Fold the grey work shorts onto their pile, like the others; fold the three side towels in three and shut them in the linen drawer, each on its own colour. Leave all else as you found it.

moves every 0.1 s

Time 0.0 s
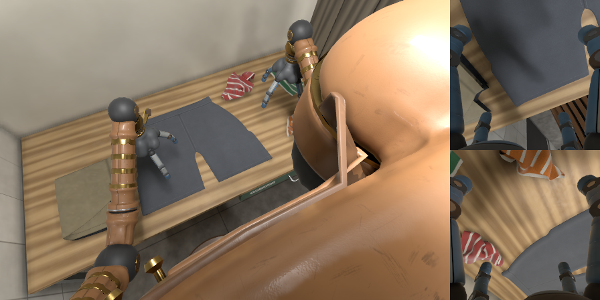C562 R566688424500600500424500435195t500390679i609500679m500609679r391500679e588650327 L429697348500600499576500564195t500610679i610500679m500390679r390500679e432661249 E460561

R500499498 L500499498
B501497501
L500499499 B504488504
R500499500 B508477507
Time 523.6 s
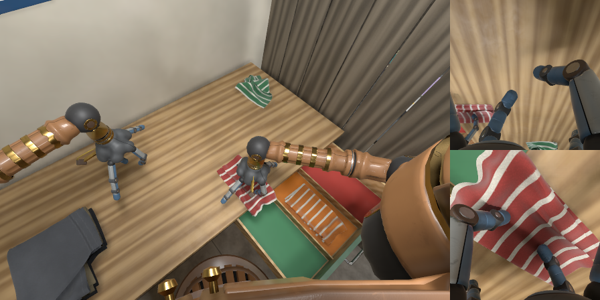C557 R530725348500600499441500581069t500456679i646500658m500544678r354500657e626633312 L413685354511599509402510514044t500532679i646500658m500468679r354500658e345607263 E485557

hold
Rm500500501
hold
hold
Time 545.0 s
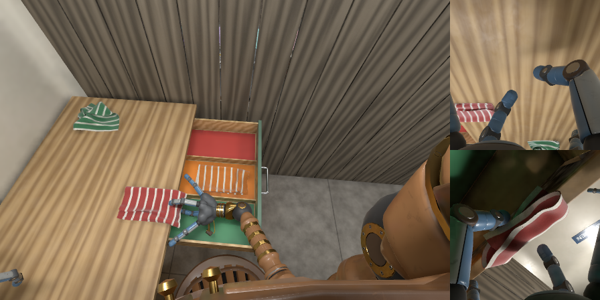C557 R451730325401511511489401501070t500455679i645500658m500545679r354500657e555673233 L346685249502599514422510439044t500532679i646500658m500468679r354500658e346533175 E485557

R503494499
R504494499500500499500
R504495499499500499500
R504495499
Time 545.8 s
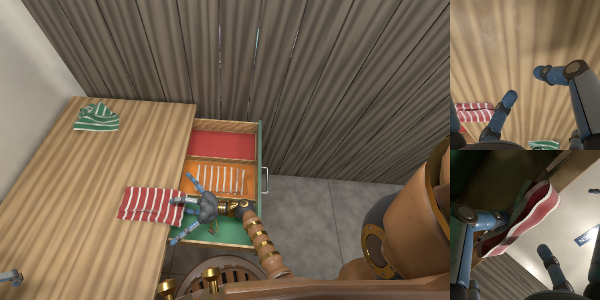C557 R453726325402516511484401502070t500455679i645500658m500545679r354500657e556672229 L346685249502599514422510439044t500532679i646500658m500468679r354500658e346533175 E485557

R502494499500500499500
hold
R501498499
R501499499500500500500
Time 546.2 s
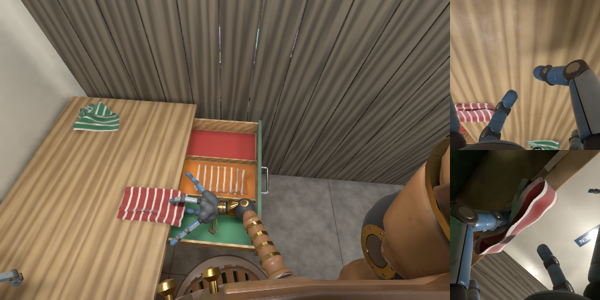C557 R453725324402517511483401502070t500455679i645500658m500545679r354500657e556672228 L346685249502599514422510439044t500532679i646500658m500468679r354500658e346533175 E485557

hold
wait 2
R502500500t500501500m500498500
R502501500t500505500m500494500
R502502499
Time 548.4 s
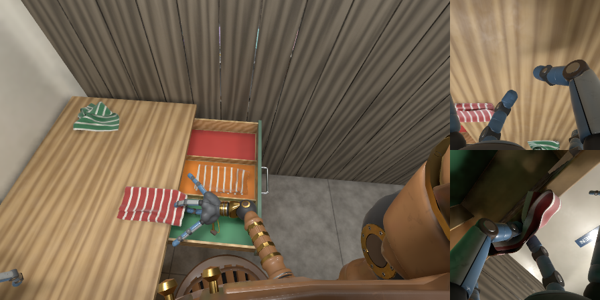C557 R455728324402517511483401502011t500484679i645500658m500514680r354500657e556672228 L346685249502599514422510439044t500532679i646500658m500468679r354500658e346533175 E485557

Rt500505500m500494499
Rt500505500m500493499
Rt500505500m500494500
Rt500506500m500493502
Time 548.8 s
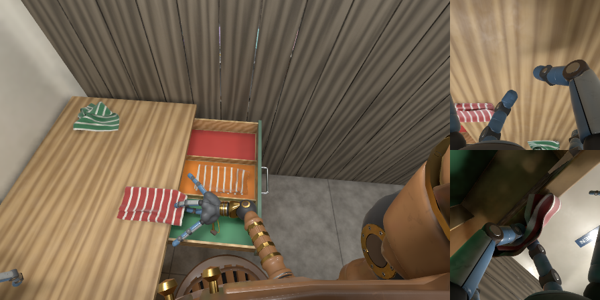C557 R455728324402517511483401502002t500488680i645500658m500510681r354500657e556672228 L346685249502599514422510439044t500532679i646500658m500468679r354500658e346533175 E485557

Rt500507499m500492500
Rt500508499
Rt500508498m500491496
Rt500511494i499500501m500484492r503500503
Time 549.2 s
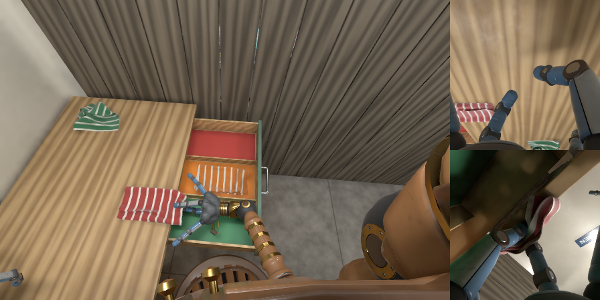C557 R455728324402517511483401502001t500491682i645500658m500511684r354500657e556672228 L346685249502599514422510439044t500532679i646500658m500468679r354500658e346533175 E485557

Rt500514491i495500505m500476488r507500506
Rt500515490i491500508m500473486r508500506
Ri492500507r508500506
Ri492500506r508500506
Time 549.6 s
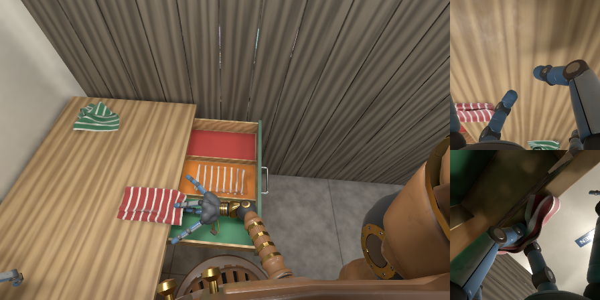C557 R455728324402517511483401502000t500489682i637500665m500508683r363500665e556672228 L346685249502599514422510439044t500532679i646500658m500468679r354500658e346533175 E485557

Ri492500505r508500505
Rr508500505
Ri499500500r508500505
Rr508500505
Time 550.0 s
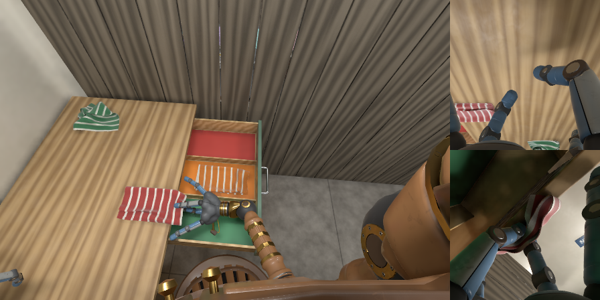C557 R455728324402517511483401502000t500489682i624500674m500508683r373500671e556672228 L346685249502599514422510439044t500532679i646500658m500468679r354500658e346533175 E485557

Rr509500505
Rr509500504
R501498500500499499500r507500503
R501493500500499497500i506500496
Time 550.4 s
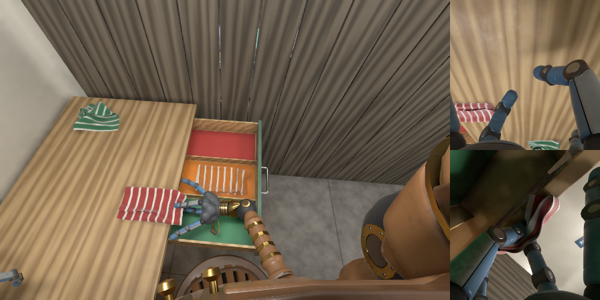C557 R455727324402518510482402502000t500488682i623500675m500508683r383500676e556672228 L346685249502599514422510439044t500532679i646500658m500468679r354500658e346533175 E485557

R500486499500500496500
R500480498499500494500r501500501
R500476499499499491500
R497474499499499489500
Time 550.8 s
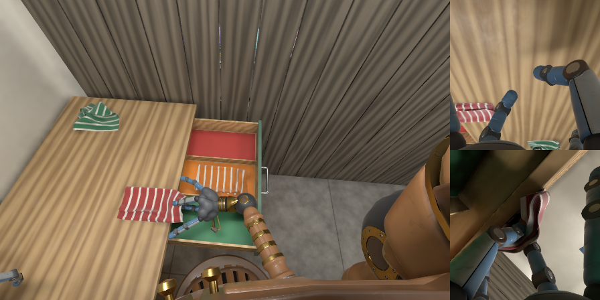C557 R454718324405530509470405503000t500488682i624500674m500508683r384500677e558671224 L346685249502599514422510439044t500532679i646500658m500468679r354500658e346533175 E485557

R494474499499500489500
R493474500499500490500
R492476500499500491500
R493482501500500492500
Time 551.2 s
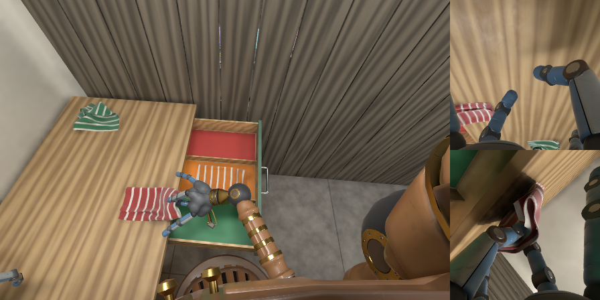C557 R451708324411545509456410504000t500488682i624500674m500508683r384500677e559671224 L346685249502599514422510439044t500532679i646500658m500468679r354500658e346533175 E485557

R495488500500499495500
hold
R501498499500500500500
hold
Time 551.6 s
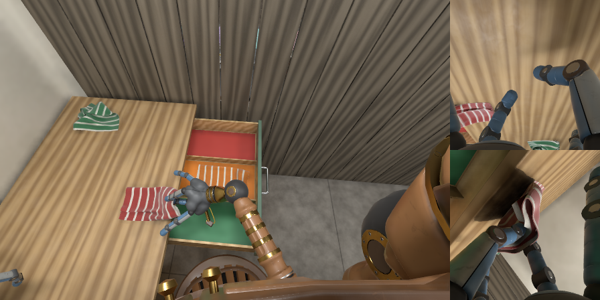C557 R450706324412548508453412504000t500488682i624500674m500508683r384500677e559671225 L346685249502599514422510439044t500532679i646500658m500468679r354500658e346533175 E485557

hold
hold
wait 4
R497493500500500497500
R491484501499500493500
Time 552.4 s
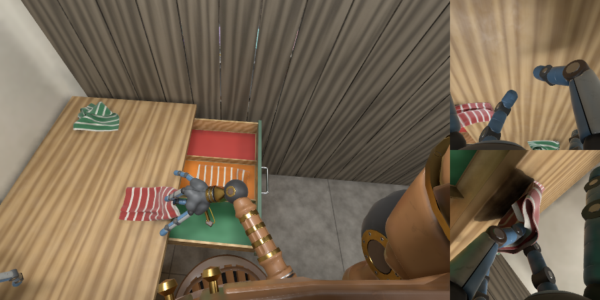C557 R449705324413549508451413504000t500488682i624500674m500508683r384500677e559671226 L346685249502599514422510439044t500532679i646500658m500468679r354500658e346533175 E485557

R487475502499500489500
R485469502499500486500
R485467502499501485500
R486466502499500485500
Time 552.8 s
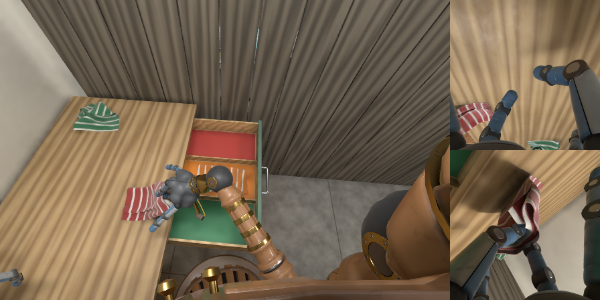C557 R443693325425565508435424506000t500488682i624500674m500508683r384500677e556674238 L346685249502599514422510439044t500532679i646500658m500468679r354500658e346533175 E485557

R488464501498500485500
R489463500498500485500
R489464501499500486500
R489466502499499486500
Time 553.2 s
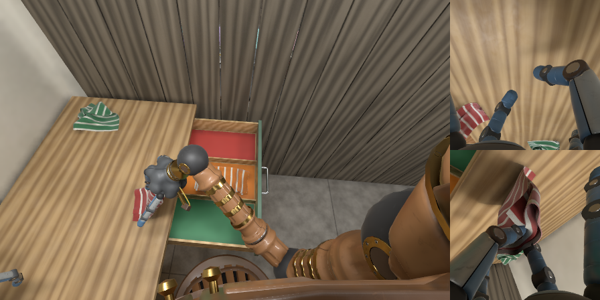C557 R438678325441581507420441509000t500488682i624500674m500508683r384500677e550675265 L346685249502599514422510439044t500532679i646500658m500468679r354500658e346533175 E485557

R490466502498499486500
R491467502498499486500
R495475503498499489500
R499482503498499492500e483484539
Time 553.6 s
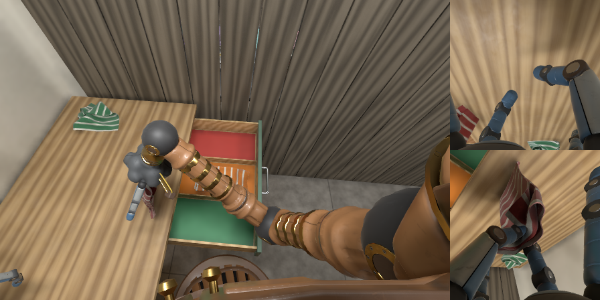C557 R435665327458591505410458510000t500488682i624500674m500508683r384500677e538668291 L346685248502599514422510439044t500532679i646500658m500468679r354500658e347533174 E485557

R501484504498499494500e491483541
R501484505499499494500e500476554
R504486511499499493500e507467565
R509486522498499492500e510461567
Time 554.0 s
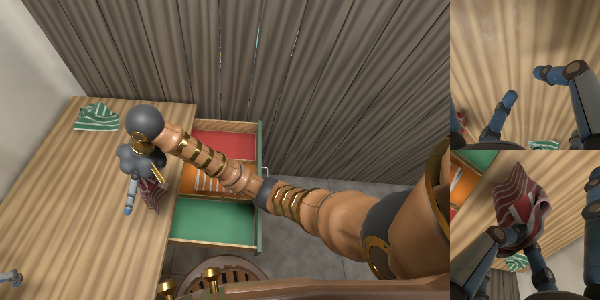C557 R435659330468595505406468510000t500488682i624500674m500508683r384500677e538658314 L346685248502599514422510439044t500532679i646500658m500468679r354500658e347533174 E485557

R511484528498500492500e508459560
R511486530498500493500e507461548
R511489530498499493500e507464540
R512491531498499493500e509463538
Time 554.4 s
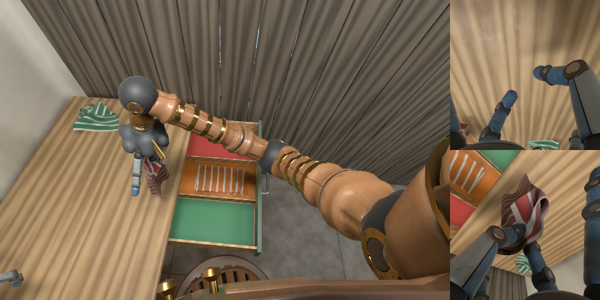C557 R440654343480598503403479510000t500488682i624500674m500508683r384500677e542641335 L346685248502599514421510439044t500532679i646500658m500468679r354500658e347533174 E485557

R511494532499500494500e511461536
R511497533499500495500e514462533
R511498533499500496500e515463529
R512497532499500497500e515462526
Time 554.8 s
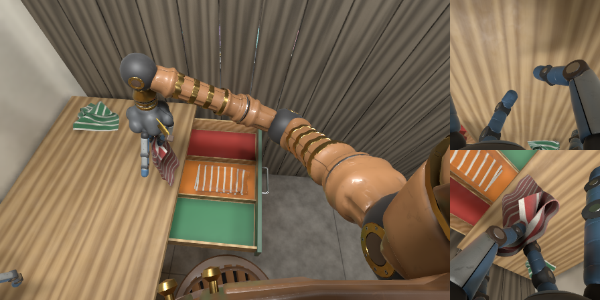C557 R444652357488599502401488510000t500489682i624500674m500508683r384500677e548624350 L346684248502599514422510439044t500532679i646500658m500468679r354500658e347533174 E485557

R513497532500500497500e516461524
R514498531500500498500e516462521
R513498531499500498500e514462519
R512498533499500498500e510462516
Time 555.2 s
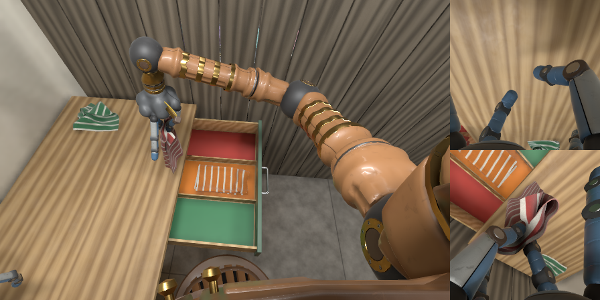C557 R450652372493600501401493510000t500489682i624500674m500508683r384500677e556607360 L346684248502599514422510439044t500532679i646500658m500468679r354500658e347533174 E485557

R512499534500500498500e505473510
R513500533500500498500
R514501533500500497500
R514500534500500497500
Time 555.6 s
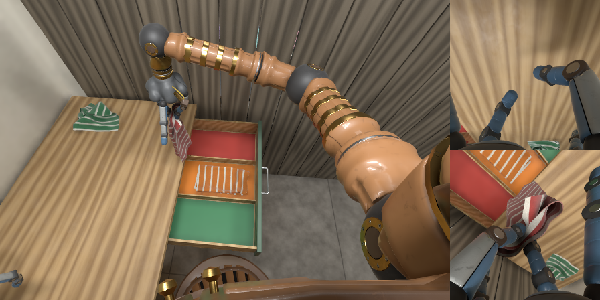C557 R455653388497600500401497510000t500489682i624500674m500508683r384500677e558599362 L346685248502599514422510439044t500532679i646500658m500468679r354500658e347533173 E485557

R514501534501500498500
R515503533501500498500
R515504532e499491503
R514504531
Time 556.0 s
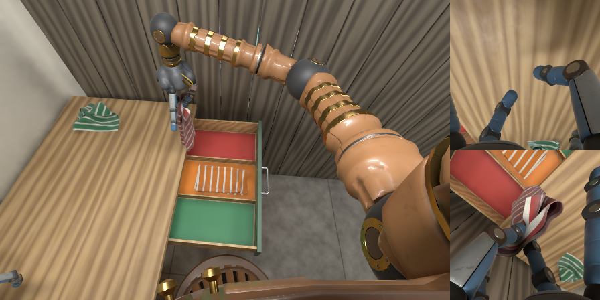C557 R461654403500600499401500510000t500489682i624500674m500508683r384500677e558596364 L346685248502599514422510439044t500532679i646500658m500468679r354500658e347533173 E485557

R514505530
R513508529
R512512527
R511516524
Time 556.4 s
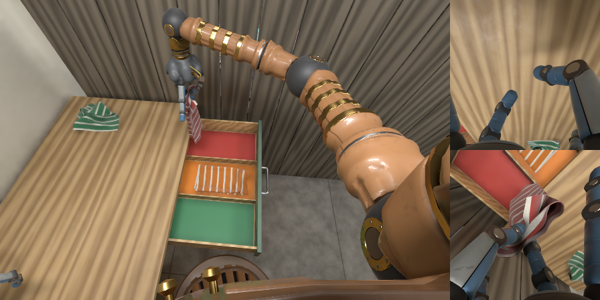C557 R466658416500600499401500510000t500489682i624500674m500508683r384500677e557595364 L346684248502599514422510439044t500532679i646500658m500468679r354500658e347533173 E485557

R510521519
R509528512e496508498
R507529506e496509497
R504523503
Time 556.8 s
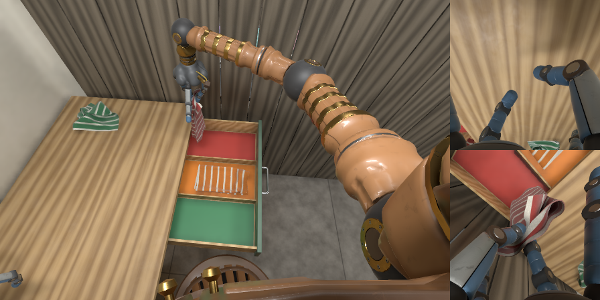C557 R470670423500600499401501510000t500489682i624500674m500508683r384500677e556598363 L346684248502599514422510439044t500532679i646500658m500468679r354500658e347533173 E485557

R502515500
hold
R501500499
hold
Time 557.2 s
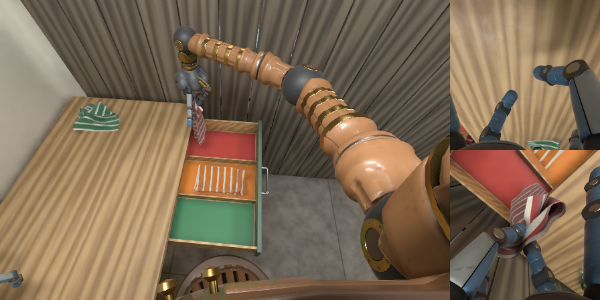C557 R470674423500600500401500510000t500489682i624500674m500508683r384500677e555600362 L346685248502599514422510439044t500532679i646500658m500468679r354500658e347533173 E485557

hold
hold
hold
Ri503500498r499500499
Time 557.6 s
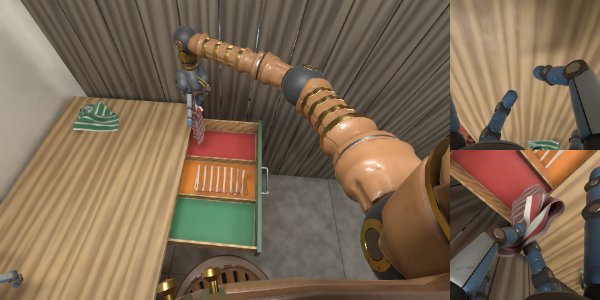C557 R470674423500600500401500510000t500489682i624500674m500508683r384500677e555600362 L346685248502599514422510439044t500532679i646500658m500468679r354500658e347533173 E485557

Rr504500501
hold
Ri503500498r506500502
Rr505500502
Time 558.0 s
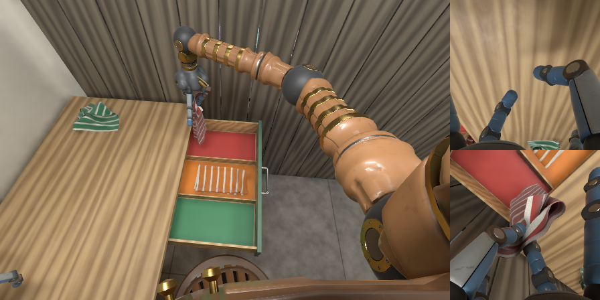C557 R470674423500600500401500510000t500489682i623500675m500508683r388500678e555600362 L346685248502599514422510439044t500532679i646500658m500468679r354500658e347533173 E485557

Ri503500498r505500502
Ri503500498
hold
Ri503500498
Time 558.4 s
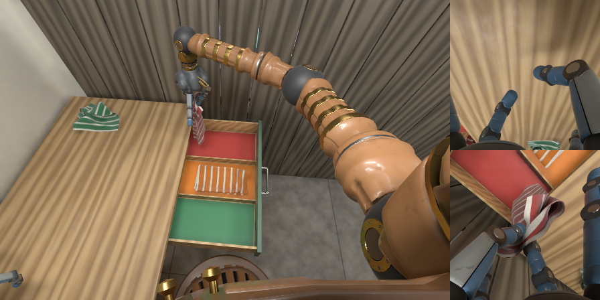C557 R470674423500600500401500510000t500489682i622500676m500508683r393500680e555600362 L346685248502599514422510439044t500532679i646500658m500468679r354500658e347533173 E485557

Ri503500498r501500500
hold
Ri503500498r501500500
Ri503500498r501500500
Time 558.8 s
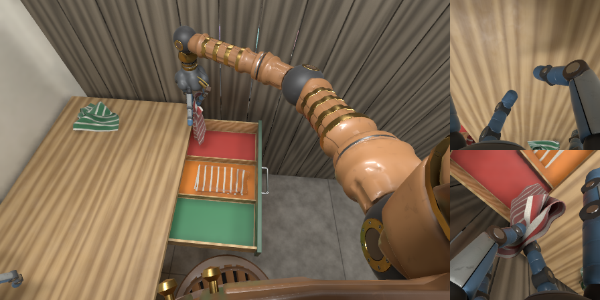C557 R470674423500600500401500510000t500489682i619500677m500508683r394500680e555600362 L346685248502599514422510439044t500532679i646500658m500468679r354500658e347533173 E485557

Ri503500498r502500500
Ri503500499
Rr502500500
Rr502500500
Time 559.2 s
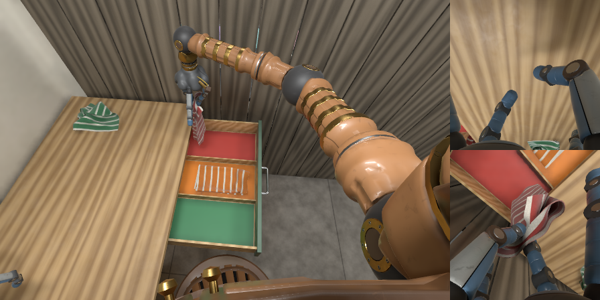C557 R470674423500600500401500510000t500489682i620500676m500508683r397500680e555600362 L346685248502599514422510439044t500532679i646500658m500468679r354500658e347533173 E485557

Ri502500498r503500500
Ri502500498r503500500
Ri500500499r503500500
Ri497500502r503500500
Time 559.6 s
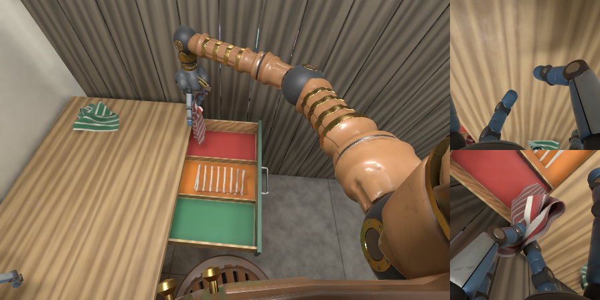C557 R470674423500600500401500510000t500489682i621500675m500508683r401500680e555600362 L346685248502599514422510439044t500532679i646500658m500468679r354500658e347533173 E485557

Ri494500503r503500500
Ri495500502r503500500
Ri499500500r503500500
Ri498500500r503500500
R501500499i497500501r503500500
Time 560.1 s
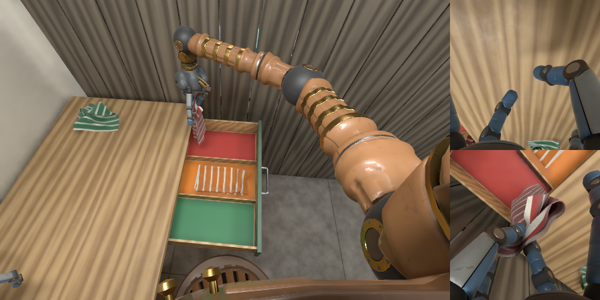C557 R470674423500600500401500510000t500489682i615500677m500508683r406500680e555600362 L346685248502599514422510439044t500532679i646500658m500468679r354500658e347533173 E485557

R500503500i496500501r503500500
R498507501i496500501r503500500
R496512501i496500501r503500500
R495516502i496500501r503500500
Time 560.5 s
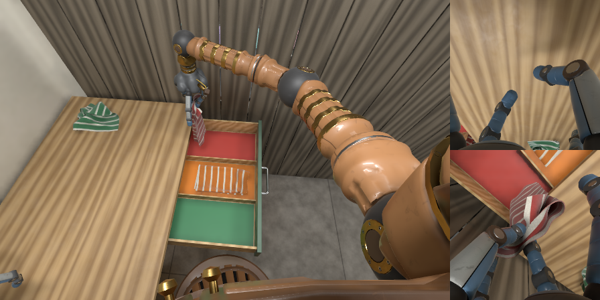C557 R468679424500600500401500510000t500489682i610500679m500508683r409500680e553601361 L346685248502599514422510439044t500532679i646500658m500468679r354500658e347533173 E485557

R496516501i496500501r503500500
R497516500i496500501r503500500
R498517500i496500501r503500500
R499518500i496500501r503500500
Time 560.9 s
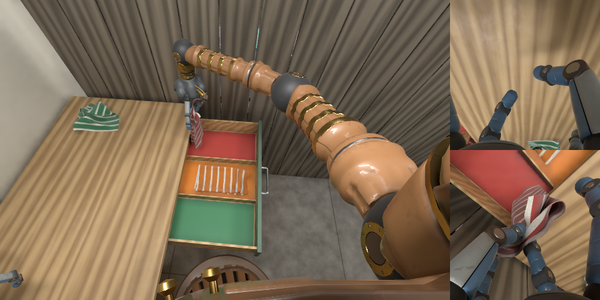C557 R466687425500600500401500510000t500489682i605500680m500508683r413500680e548604360 L346685248502599514422510439044t500532679i646500658m500468679r354500658e347533173 E485557

R499518500
R498518499i497500501r502500500e490504498
R500517498r502500500e492504498
R503516499i498500500e493506496
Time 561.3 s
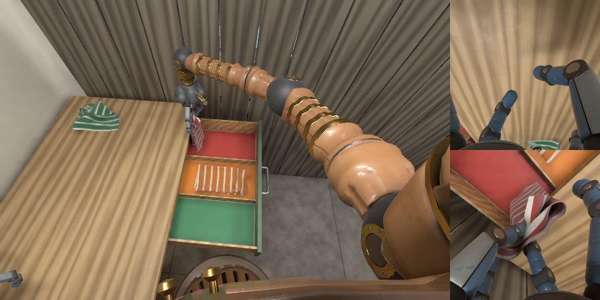C557 R466695425500600500401500510000t500489682i602500681m500508683r415500680e545607359 L346684248502599514422510439044t500532679i646500658m500468679r354500658e347533173 E485557

R502517498r502500499e492506495
R502518497i499500500
R506517498i498500500r502500499
R510515498r502500500
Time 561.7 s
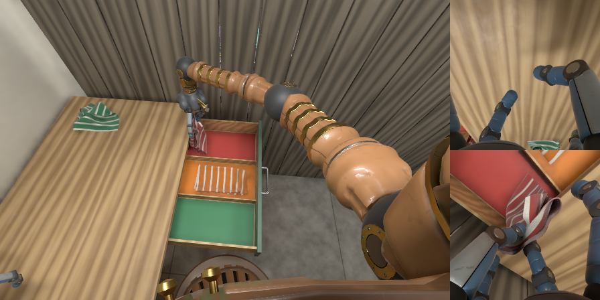C557 R467704424500600500401500510000t500489682i600500681m500508683r418500679e544610357 L346685248502599514422510439044t500532679i646500658m500468679r354500658e347533173 E485557

R513513498i498500500r503500500
R514511498i498500500
R516509497500500501500i497500500
R517509497500500502500
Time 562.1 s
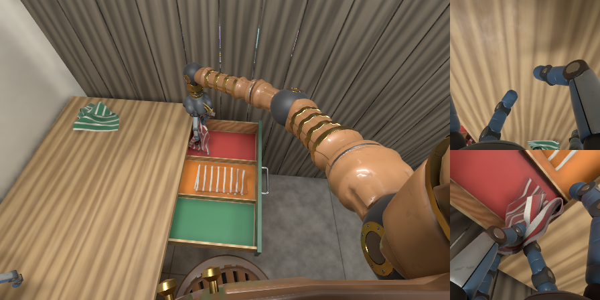C557 R473709424499600500401499510000t500489682i597500681m500508683r420500679e549614356 L346685248502599514422510439044t500532679i646500658m500468679r354500658e347533173 E485557

R517509498501500502500i497500500
R516510498500500502500
R516511498500500502500i497500500
R515511499500500502500
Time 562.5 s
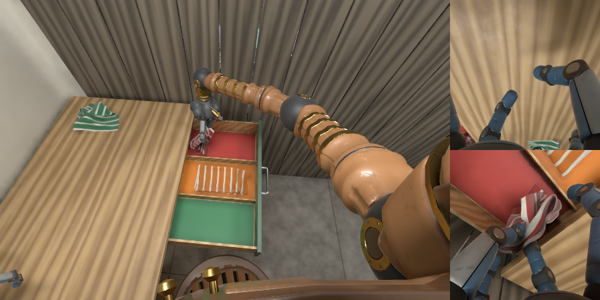C557 R480714423496600501401496510000t500489682i594500681m500508683r420500679e556618354 L346685248502599514422510439044t500532679i646500658m500468679r354500658e347533173 E485557

R516511499500500502500i497500500e511505498
R516512499500500502500e511505497
R516511499501500502500i497500500e510507496
R516511497500500502500
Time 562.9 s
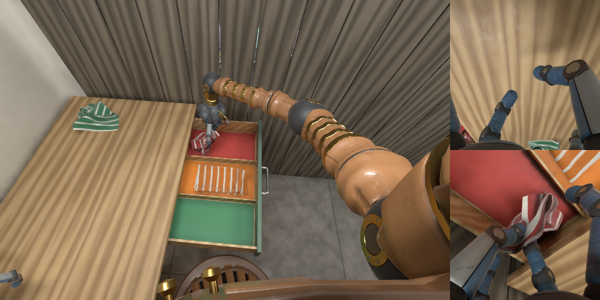C557 R486719423494600501401493510000t500489682i591500681m500508683r420500679e563621352 L346684248502599514422510439044t500532679i646500658m500468679r354500658e347533173 E485557

R515511497500500502500i498500500
R515511497500500502500i498500500
R516511497500500502500i498500500
R517510498501500502500i498500500
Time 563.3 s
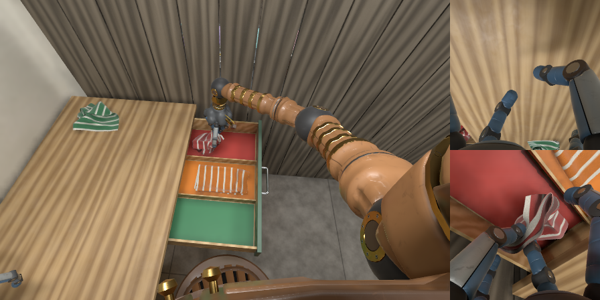C557 R493725422491600501401491510000t500489682i589500681m500508683r420500679e568625349 L346685248502599514422510439044t500532679i646500658m500468679r354500658e347533173 E485557

R517511498501500502500i498500500
R518512498500500502500
R517511498500500502500i498500500
R516509498500500502500
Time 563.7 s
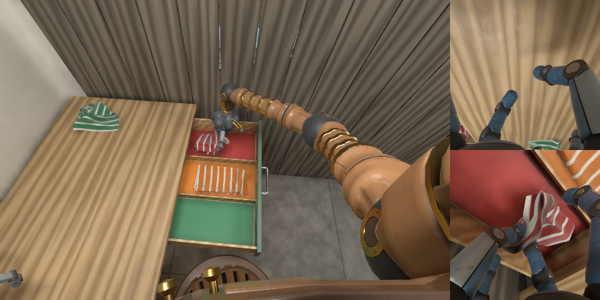C557 R499730422488599501401487510000t500489682i587500681m500508683r420500679e574629346 L346684248502599514422510439044t500532679i646500658m500468679r354500658e347533173 E485557

R512507498
R510504498500500501500i498500499
hold
hold
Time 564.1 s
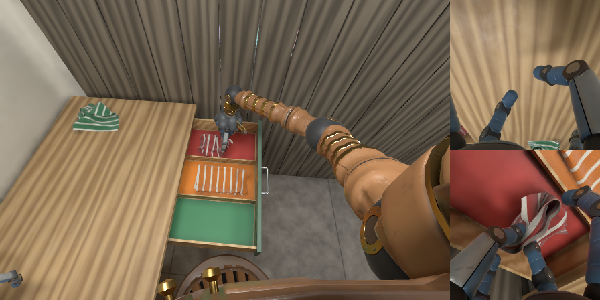C557 R502732421486599501401486510000t500489682i584500680m500508683r420500679e577630344 L345684248502599514422510439044t500532679i646500658m500468679r354500658e346533173 E485557

Ri498500500
Ri497500500
hold
hold
Ri498500499
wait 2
R503500499e501497502
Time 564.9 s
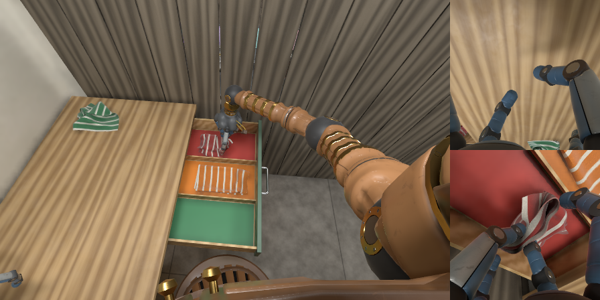C557 R502732421486599501401486510000t500489682i580500679m500508683r420500679e577630344 L346684248502599514422510439044t500532679i646500658m500468679r354500658e347533173 E485557

R507501499501500501500e503498500
R511502499e506501497
R513503498500500502500
R515503497
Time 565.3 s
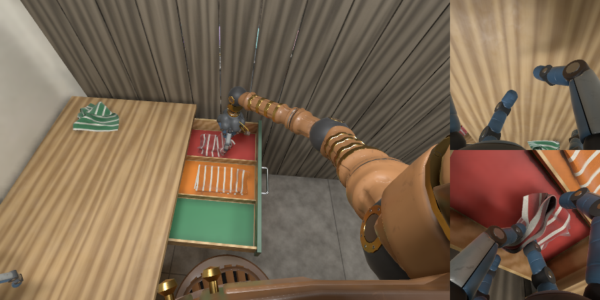C557 R506733421485599502402485509000t500489682i580500679m500508683r420500679e580631343 L346685248502599514422510439044t500532679i646500658m500468679r354500658e347533173 E485557

R516502498500501502500
R515504498
R515504498500500501500
R515504498500500502500
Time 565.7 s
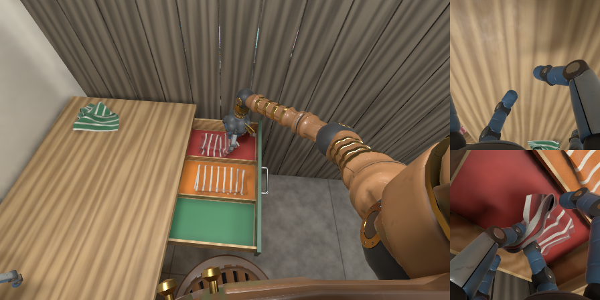C557 R513735420483599502402483510000t500489682i580500679m500508683r420500679e585633340 L345685248502599514422510439044t500532679i646500658m500468679r354500658e346533173 E485557

R515504498
R514505498501500502500
R514505499
R515505498500500501500
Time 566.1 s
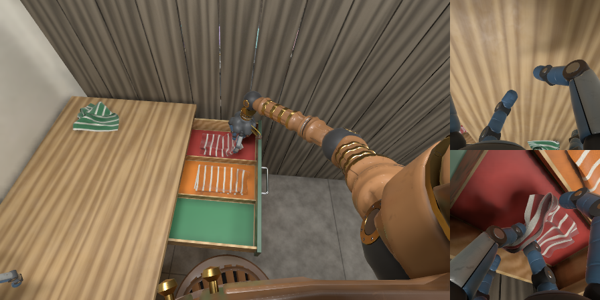C557 R519737420480598503403480510000t500489682i580500679m500508683r420500679e589635337 L345685248502599514422510439044t500532679i646500658m500468679r354500658e346533174 E485557

R515504498500500502500
R514505498
R515505498500500502500
R513504498500500502500e506500497
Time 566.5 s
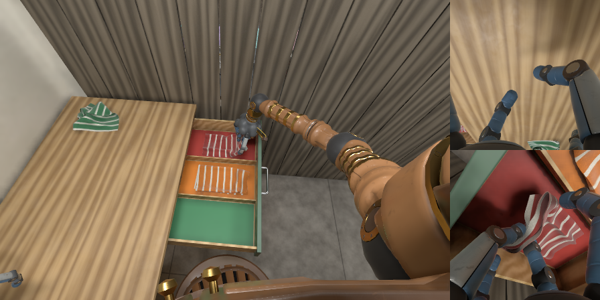C557 R525740419478597503403477510000t500489682i580500679m500508683r420500679e593637334 L345685248502599514422510439044t500532679i646500658m500468679r354500658e346533174 E485557

R511503499
R507501499500500501500
hold
hold
